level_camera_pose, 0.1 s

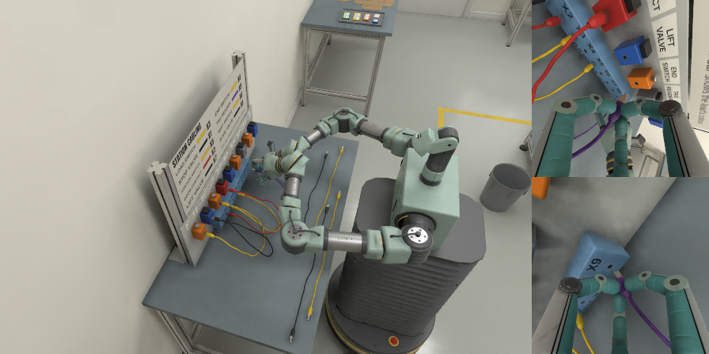R -91 1241 1148, -74 66 13, 65 75 -12, 10, tips 0 -9 132, 14 7 132, -13 6 132. L -72 1091 1012, -62 63 46, -65 -75 14, 10, tips 0 9 132, 14 -7 132, -13 -6 132. Base. Camera 1299, -3 75 67, 100 3 0
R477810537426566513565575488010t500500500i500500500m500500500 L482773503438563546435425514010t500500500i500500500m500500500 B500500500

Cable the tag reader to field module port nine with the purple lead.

R476810537424563515562577488000i488498492m512499492 L482773503438563546435425514000t500499500i487503491m512502492
